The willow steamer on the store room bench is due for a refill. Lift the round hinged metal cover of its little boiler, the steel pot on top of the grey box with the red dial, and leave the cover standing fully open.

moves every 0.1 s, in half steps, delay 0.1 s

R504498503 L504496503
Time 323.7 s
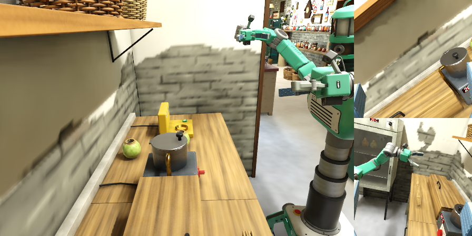C522 R588515528498507400400501502116e659526629 L568540393402507518520538590116e662588330

B501503496
B503509485
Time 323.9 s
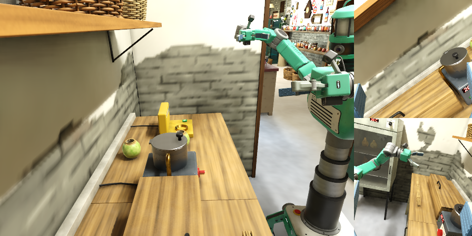C522 R588515528498507400400501502116e659526629 L568540393402507518520538590116e662588330

B506518470
B510528455
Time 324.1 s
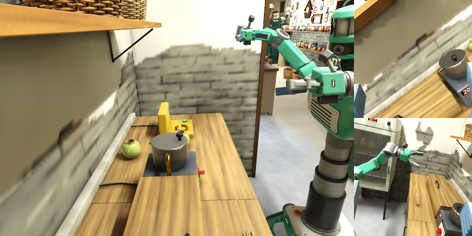C522 R589515530495507400400501505116e660526628 L565539395403507521522538590116e659588329

B513536442
B516541433
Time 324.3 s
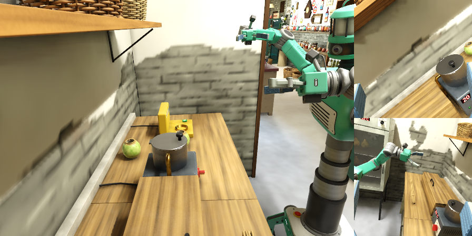C522 R589515532488506401401501512116e666526625 L556539399404507528528539588116e646588327

L498502487 B517544428
R501496497 B518545425
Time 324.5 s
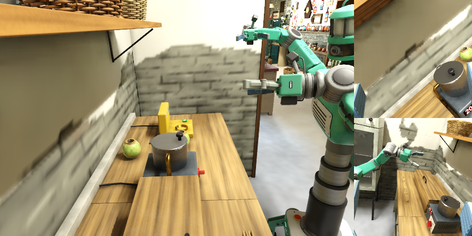C522 R588515531481507402402501519116e675526618 L546540401407507535535538586116e627589323

B518543425
B517540430
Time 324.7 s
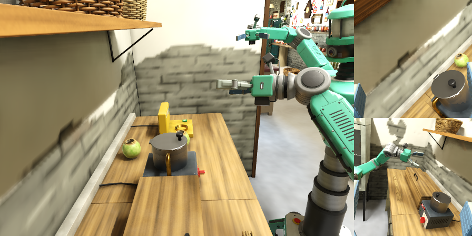C522 R588515532468507406405501533116e684526609 L528540409412507547546538580116e605589322

B515536438
B512530449
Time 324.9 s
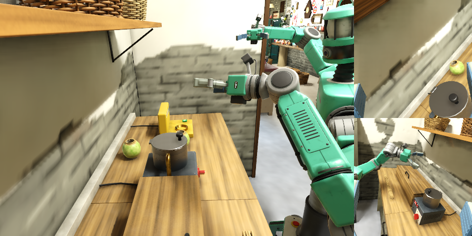C522 R588515534458507409409501542116e692526601 L516540418417507556554538575116e583588323

B508522463
B504513479
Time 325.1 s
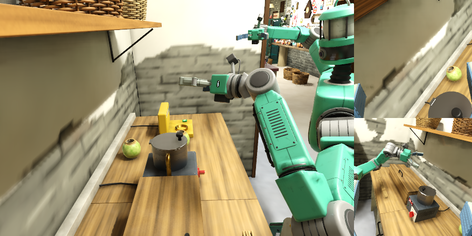C522 R588515535452507412412501548116e698526595 L509540424421507561559538571116e567587325

hold
hold
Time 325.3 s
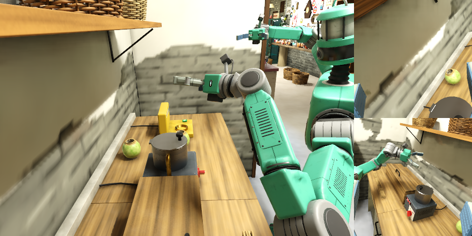C522 R589515535450507414413501550116e700527591 L506540426423507563561538570116e559587327

hold
hold
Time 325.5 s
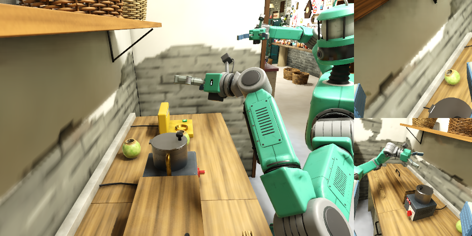C522 R590515536450507414413501550116e701527591 L507540427423507563561538570116e559587327

hold
hold
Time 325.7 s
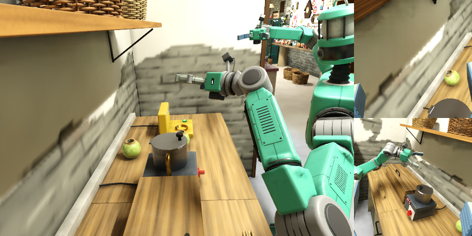C522 R590515537450507414413501550116e701527591 L508540428423507563561538570116e559587327

hold
hold
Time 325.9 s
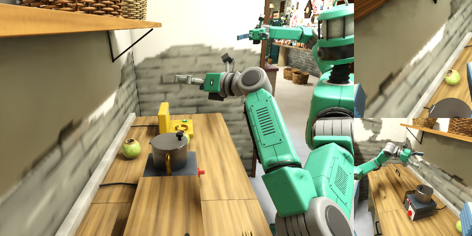C522 R589515536450507413413501550116e700526591 L507540427423507563561538570116e560588327

hold
hold
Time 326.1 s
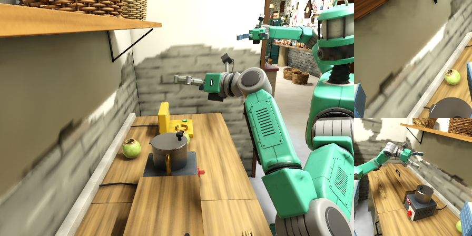C522 R589515536450507413413501550116e700526591 L507540426423507563561538570116e560588327

L504508503496498491489
L500520504493494481479
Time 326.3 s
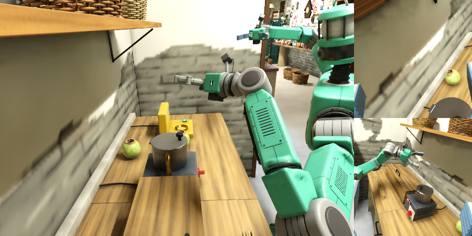C522 R589515536450507413413501550116e700526591 L507540426423508563561538570116e560588327

L498530505489492472500
L497536508486490467468
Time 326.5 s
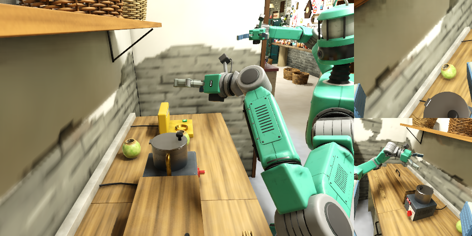C522 R589515536450507414413501550116e700526591 L507543427422516561562535570114e559586327

L499538507485490463500
L499538507485490463489
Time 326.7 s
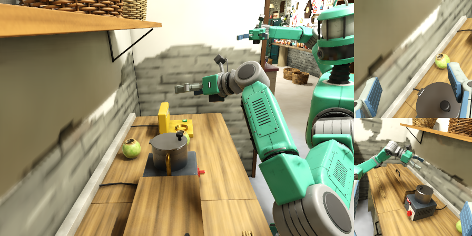C522 R589515536450507414413501550116e700526591 L506547428423529557564530571084e558581328

L499538507486490462500e483452515
L499538507487490464490
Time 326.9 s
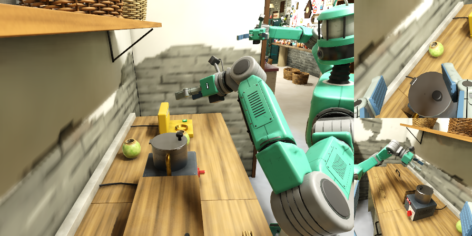C522 R589515536450507414413501550116e700526591 L506551428425539554565527571073e557575329

L500544509485490460500
L498538510485490463489
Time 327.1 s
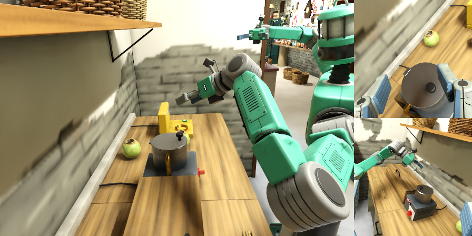C522 R589515536450507414413501550116e700526591 L505556429430553548565520573063e555571331

L499536507485490465500
L498538505485492463500
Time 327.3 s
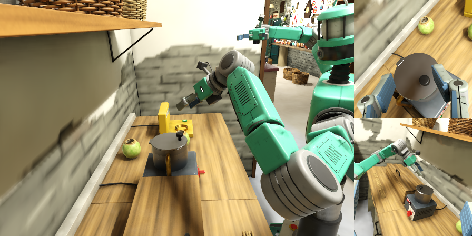C522 R589515536450507414413501550116e700526591 L505560430436564542565516574052e553567333

L498538505486490462500
L497536508487490464500
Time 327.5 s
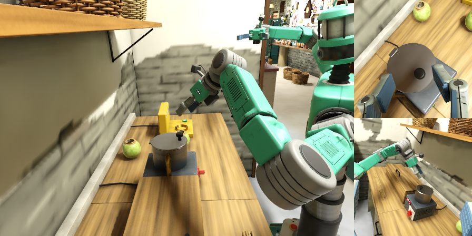C522 R589515536450507414413501550116e700526591 L504564430443572538565512575052e551563336

L497538508485490465500
L497536508485492465500
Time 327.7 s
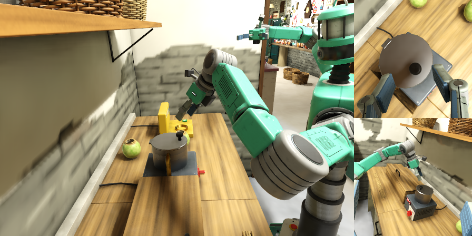C522 R589515536450507414413501550116e700526591 L503569431454583531563506578052e550559339

L498528505488492470500
L500518504492494479500
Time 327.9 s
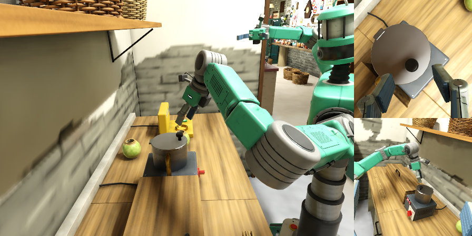C522 R589515536450507414413501550116e700526591 L503573432464590526561502579052e548556342

L501508502495498489500
hold
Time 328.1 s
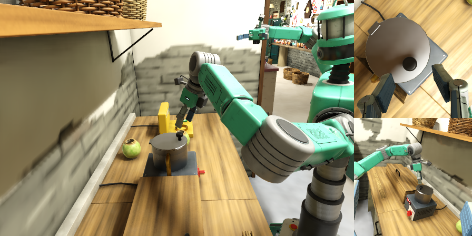C522 R589515536450507414413501550116e700526591 L502575432469592523560500580052e546554345

L504496500500500500500
hold
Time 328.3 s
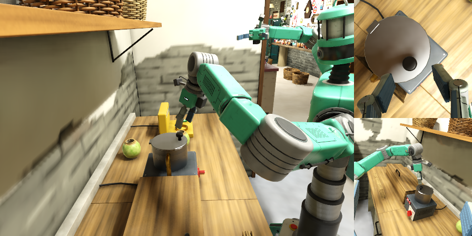C522 R589515536450507413413501550116e700526591 L502576432470593522560500580052e546554345

L503500501
L493522503500498500500
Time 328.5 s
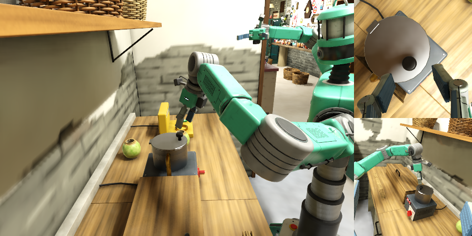C522 R589515536450507413413501550116e700526591 L502575432470593522560500580052e546554345

L484548503500496500494
L482558504
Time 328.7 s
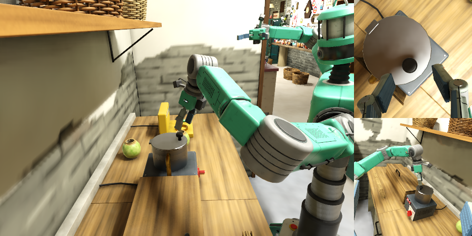C522 R589515536450507414413501550116e700526591 L501579433470593522559500581052e546554345

R502498499 L486552507501500502488
L493534508
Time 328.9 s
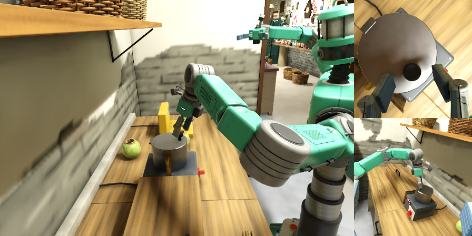C522 R589515536450507414413501550116e700526591 L499585433470593522558500581052e545556345

L496518506
hold
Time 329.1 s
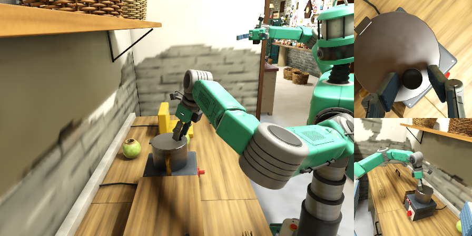C522 R589515536450507414413501550116e700526591 L498588434470593522559500581040e545558345

hold
hold
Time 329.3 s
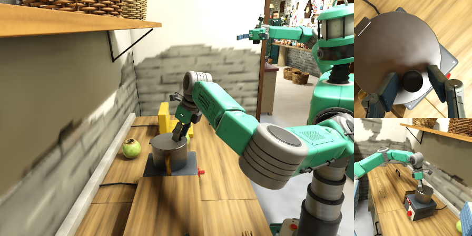C522 R589515536450507413413501550116e700526591 L498590434469593522559500581040e545558345

L504496500500500500480
hold
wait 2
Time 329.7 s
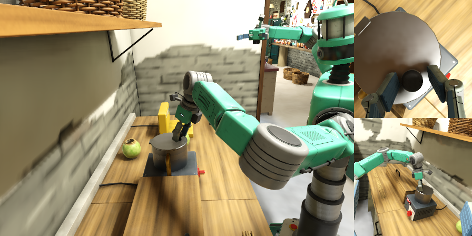C522 R589515536450507413413501550116e700526591 L498590434470593522559500581040e545558345

hold
hold
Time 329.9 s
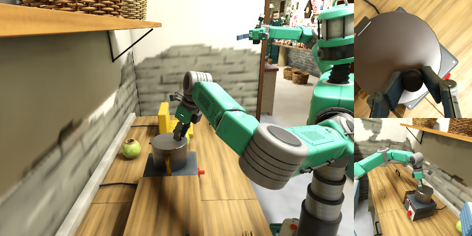C522 R589515536450507413413501550116e700526591 L498590434470593522559500581023e545558345

hold
L503496501500500500496
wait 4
L505492502
hold
